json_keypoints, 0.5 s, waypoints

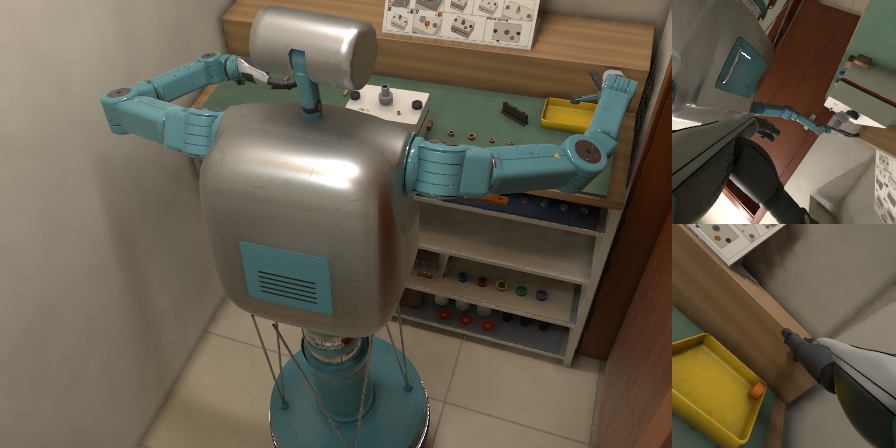R 677 -538 890, 31 -2 -95, 95 -5 31, 16, tips 61 100 77, 25 133 107, 6 128 123. L 484 222 1050, 62 -75 21, 75 65 12, 96, tips 15 22 118, 21 -116 118, 4 -117 120. Base. Camera -765 -415 1984, 60 29 -74, 32 -94 -10
{"right": {"points": [640.0, -535.5, 1004.0, 660.4, -537.4, 884.4, 694.3, -539.3, 895.5], "thumb": [61.2, 100.0, 76.6], "index": [25.1, 132.9, 107.1], "middle": [6.4, 128.4, 122.6]}, "left": {"points": [409.5, 312.1, 1024.4, 527.5, 259.3, 1056.9, 440.6, 183.8, 1042.7], "thumb": [15.0, 22.4, 117.8], "index": [21.0, -116.2, 118.1], "middle": [4.0, -116.6, 119.7]}, "base": [0.0, 0.0, 0.000]}

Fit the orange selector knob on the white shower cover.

{"right": {"points": [648.8, -534.3, 1008.9, 677.6, -536.1, 891.9, 696.9, -537.2, 898.5], "thumb": [23.9, 46.5, 81.5], "index": [16.9, 49.0, 125.1], "middle": [5.8, 43.8, 75.0]}, "left": {"points": [411.6, 312.1, 1023.4, 529.7, 259.3, 1055.6, 442.8, 183.8, 1041.6], "thumb": [15.3, 22.4, 117.8], "index": [21.4, -117.0, 118.1], "middle": [4.1, -117.4, 118.9]}, "base": [0.8, -0.1, 0.003]}
